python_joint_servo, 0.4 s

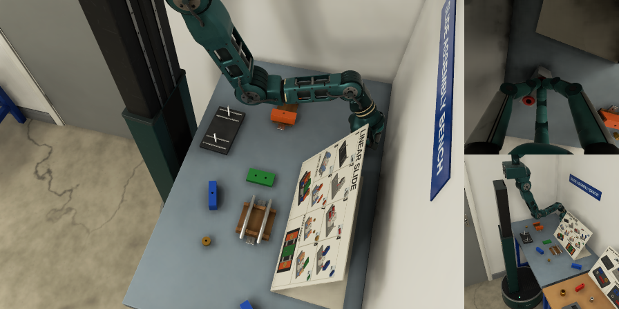R joints -16 16 85 -16 -64 -155, 525 97 64, 0 0 -100, -99 12 0, 3, tips 0 -10 153, 8 5 152, -8 5 152. Torso joints 844. Base. Camera 490 -681 1128, -25 48 -84, 92 38 -6
arm.servo_j([-0.273, 0.272, 1.490, -0.272, -1.114, -2.714])
arm.gripper.move(0.003)
arm.move_thumb(0.000, -0.010, 0.153)
arm.move_index(0.008, 0.005, 0.152)
arm.move_middle(-0.008, 0.005, 0.152)
torso.move(0.844)
base.move(0.000, 0.000, 0.000)

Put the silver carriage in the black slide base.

arm.servo_j([-0.385, 0.287, 1.567, -0.426, -1.299, -2.465])
arm.gripper.move(0.053)
arm.move_thumb(0.000, -0.036, 0.153)
arm.move_index(0.032, 0.019, 0.153)
arm.move_middle(-0.032, 0.019, 0.153)
